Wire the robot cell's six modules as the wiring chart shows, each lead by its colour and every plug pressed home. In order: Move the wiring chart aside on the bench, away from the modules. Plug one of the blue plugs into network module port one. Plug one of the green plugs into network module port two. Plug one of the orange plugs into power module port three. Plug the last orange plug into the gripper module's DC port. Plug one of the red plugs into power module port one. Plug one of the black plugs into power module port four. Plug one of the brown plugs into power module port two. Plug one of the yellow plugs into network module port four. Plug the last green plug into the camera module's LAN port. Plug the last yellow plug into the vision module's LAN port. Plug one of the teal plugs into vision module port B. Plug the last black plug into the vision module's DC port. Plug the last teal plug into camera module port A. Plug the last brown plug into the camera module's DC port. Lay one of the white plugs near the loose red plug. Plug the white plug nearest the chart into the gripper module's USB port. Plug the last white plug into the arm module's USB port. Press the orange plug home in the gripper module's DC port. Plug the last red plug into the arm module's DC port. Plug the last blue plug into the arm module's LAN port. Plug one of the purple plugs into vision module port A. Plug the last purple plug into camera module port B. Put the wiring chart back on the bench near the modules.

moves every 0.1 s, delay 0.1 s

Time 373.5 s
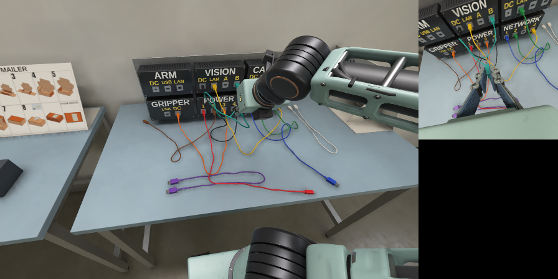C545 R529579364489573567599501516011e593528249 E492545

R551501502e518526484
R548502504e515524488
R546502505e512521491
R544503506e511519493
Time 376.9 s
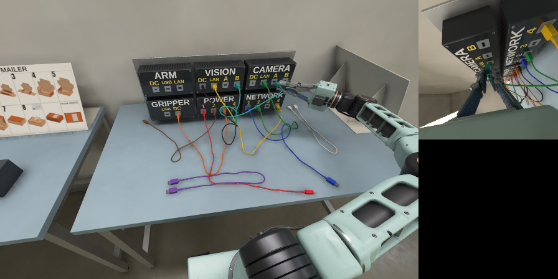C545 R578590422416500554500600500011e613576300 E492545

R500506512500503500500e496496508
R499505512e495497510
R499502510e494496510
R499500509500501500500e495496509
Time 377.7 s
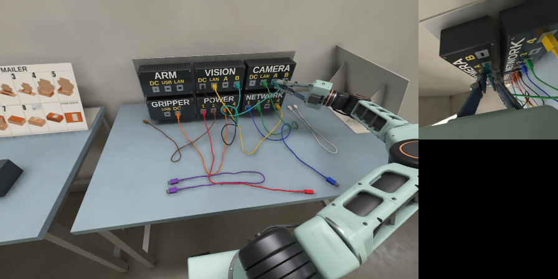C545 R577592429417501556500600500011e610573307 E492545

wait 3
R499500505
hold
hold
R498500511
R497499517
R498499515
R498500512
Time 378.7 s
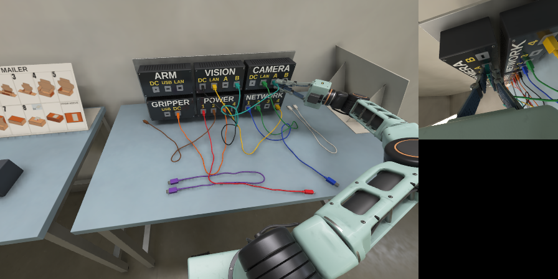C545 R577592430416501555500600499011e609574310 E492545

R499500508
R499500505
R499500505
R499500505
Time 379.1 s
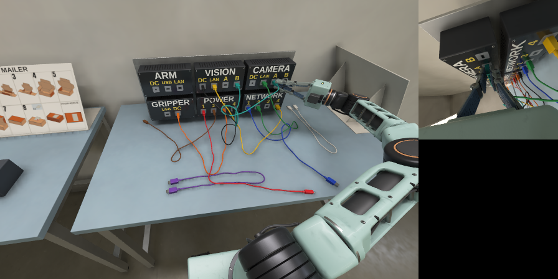C545 R577592430417500555500600500011e609574309 E492545

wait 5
R498499510
R498499514
hold
R498500513
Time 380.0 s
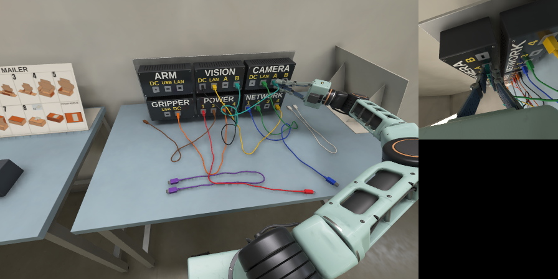C545 R577592430416501554500600499011e608575311 E492545

R499500508
R499500503
R499500502
hold
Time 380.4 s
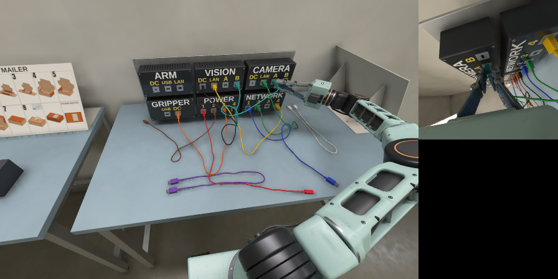C545 R577592430417500555500600500011e609574308 E492545

hold
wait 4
R501500501500501500510
R503500499500501500507
R511499493
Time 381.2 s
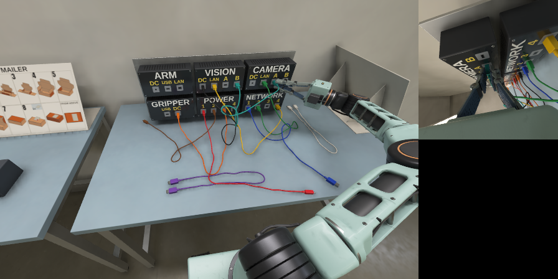C545 R577592429417500556500600500012e610574307 E492545

R518495487
R515477487500500499500
R507458490500500497500
R501453494502500488500e489459495
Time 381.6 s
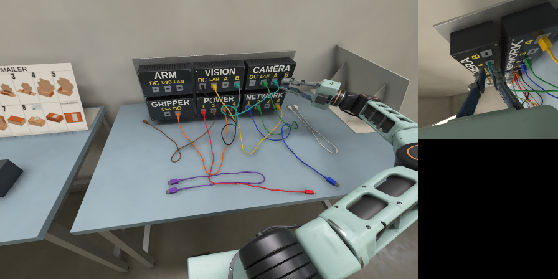C545 R583587425418500557500600500018e611572303 E492545

R501456495503500478500
R500462496504499473500
R500469496504499471500
R499476493503499471500
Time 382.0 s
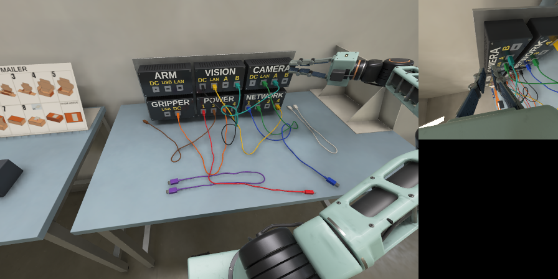C545 R584568423420521557529596504018e605553302 E492545

R497480487502497470500
R493490479498493471500
R489499472495491473500
R487504467493491473500e469463488
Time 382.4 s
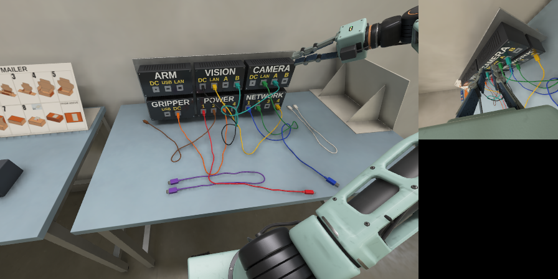C545 R582560417434553554567574510018e594536299 E492545

R488505465491491473500
R487505465490492472500
R488506466489494472500
R488505465489495472500
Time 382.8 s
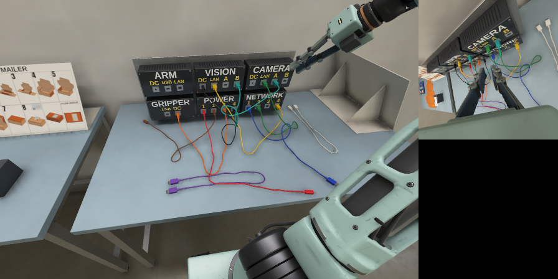C545 R577562402456581539590542514018e580521293 E492545

R488504467489497473500
R491503473490498478500
R493502481493499485500
R497502490496500492500
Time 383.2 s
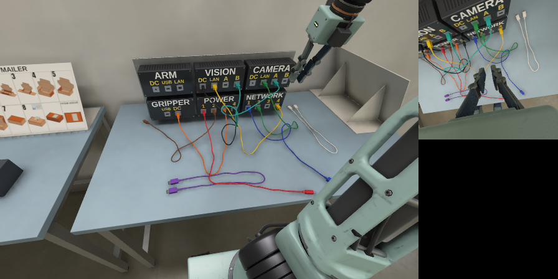C545 R573563388490597524599506515018e562509286 E492545

hold
hold
hold
hold
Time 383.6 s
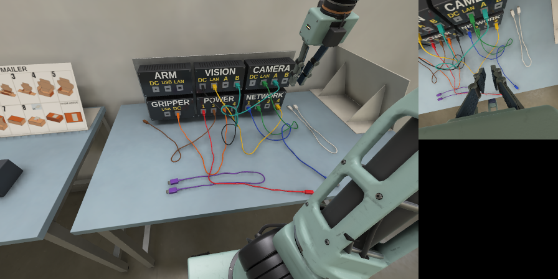C545 R571564386497598521599499515018e558508285 E492545

hold
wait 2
R498498500
R496495500501499500500
R492492501502498500500
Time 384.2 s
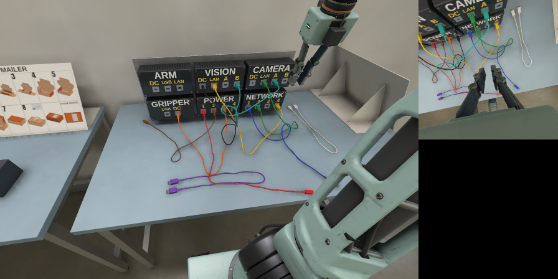C545 R571563386497598521599500515018e558508285 E492545

R490489501502498500500
R487486500503498500500e495497494
R483484500504497500500e494496491
R480482500504497500500e493496491
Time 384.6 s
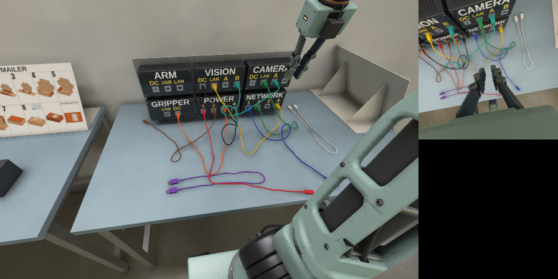C545 R566558386496597525598499518018e556507283 E492545

R476480500504496499500e492496490
R473479498505496499500e491496489
R470479498505495499500e489497489
R466478498504494499500e487496491
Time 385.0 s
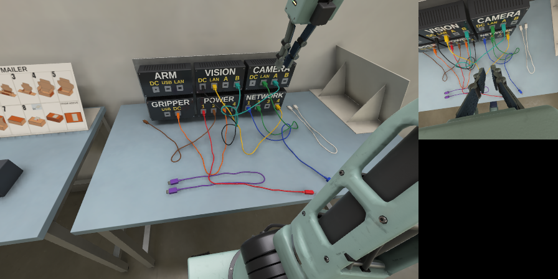C545 R555549385496595532597496524018e552505278 E492545

R462479497504494498500e486496491
R461482496504494498500e485497491
R458485496503493498500
R455488496502493498500
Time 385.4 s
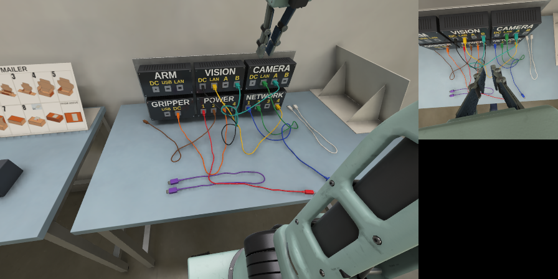C545 R538539383496592538594491533018e545503274 E492545

R452492496502493497500e481497495
R451496495501492497500e479498496
R452502495500492497500e480499500
R451506495499492497500e480500501
